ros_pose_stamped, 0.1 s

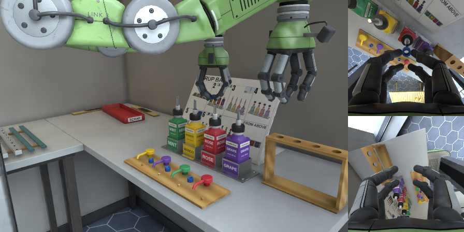R 472 -339 1100, 0 0 -100, -100 10 0, 32, tips 18 -24 146, 18 24 146, -18 24 146, -18 -24 147. L 528 -36 1046, 0 0 -100, 64 -77 0, 16, tips 19 17 146, 18 -16 146, -18 -12 146, -18 12 146. Base. Camera -41 -700 1220, 51 82 -27, 84 -54 -3
right_pose: {position: {x: 0.4722, y: -0.3387, z: 1.0998}, orientation: {x: -0.672, y: 0.741, z: -0.001, w: 0.000}}
right_gripper: {position: 0.0319}
right_thumb: {thumb_x: 0.0181, thumb_y: -0.0237, thumb_z: 0.1463}
right_index: {index_x: 0.0184, index_y: 0.0241, index_z: 0.1461}
right_middle: {middle_x: -0.0184, middle_y: 0.0236, middle_z: 0.1461}
right_ring: {ring_x: -0.0184, ring_y: -0.0236, ring_z: 0.1469}
left_pose: {position: {x: 0.5276, y: -0.0356, z: 1.0464}, orientation: {x: -0.941, y: -0.339, z: 0.001, w: 0.000}}
left_gripper: {position: 0.0161}
left_thumb: {thumb_x: 0.0187, thumb_y: 0.0166, thumb_z: 0.1465}
left_index: {index_x: 0.0184, index_y: -0.0155, index_z: 0.1465}
left_middle: {middle_x: -0.0184, middle_y: -0.0119, middle_z: 0.1457}
left_ring: {ring_x: -0.0184, ring_y: 0.0121, ring_z: 0.1456}
base: {forward: 0.0000, left: 0.0000, turn_left: 0.000}

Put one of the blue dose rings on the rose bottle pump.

right_pose: {position: {x: 0.4719, y: -0.3387, z: 1.0998}, orientation: {x: -0.672, y: 0.741, z: -0.001, w: 0.000}}
right_gripper: {position: 0.0321}
right_thumb: {thumb_x: 0.0181, thumb_y: -0.0236, thumb_z: 0.1463}
right_index: {index_x: 0.0184, index_y: 0.0247, index_z: 0.1461}
right_middle: {middle_x: -0.0184, middle_y: 0.0234, middle_z: 0.1460}
right_ring: {ring_x: -0.0184, ring_y: -0.0235, ring_z: 0.1467}
left_pose: {position: {x: 0.5364, y: -0.0326, z: 1.0415}, orientation: {x: -0.939, y: -0.345, z: -0.001, w: 0.002}}
left_gripper: {position: 0.0015}
left_thumb: {thumb_x: 0.0187, thumb_y: 0.0151, thumb_z: 0.1464}
left_index: {index_x: 0.0184, index_y: -0.0124, index_z: 0.1456}
left_middle: {middle_x: -0.0184, middle_y: -0.0122, middle_z: 0.1453}
left_ring: {ring_x: -0.0184, ring_y: 0.0119, ring_z: 0.1455}
base: {forward: 0.0002, left: 0.0001, turn_left: 0.000}
